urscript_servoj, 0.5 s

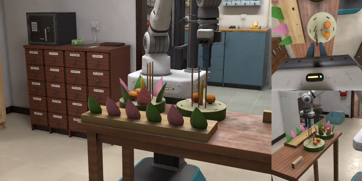R joints -41 27 92 0 61 129, 482 368 198, 1 1 -100, -100 -3 -1, 17. Torso joints 455. Base. Camera 1652 672 388, -87 -43 -23, -44 90 -1
servoj([-0.7175, 0.4685, 1.5998, -0.0005, 1.0615, 2.2560])
rq_move(215)
set_torso([0.455])
set_base([0.000, 0.000, 0.0000])

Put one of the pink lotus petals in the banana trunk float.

servoj([-0.5494, 0.5007, 1.4858, 0.0389, 1.2106, 2.0788])
rq_move(190)
